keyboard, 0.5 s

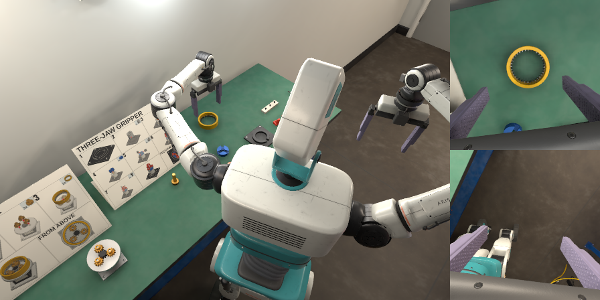R 515 747 638, 0 100 0, 93 0 -37, 128. L -81 981 1054, 1 100 -1, 75 0 67, 128. Base. Camera 1103, 0 78 63, 100 0 0

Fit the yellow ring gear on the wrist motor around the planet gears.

L> a1 f64 w11
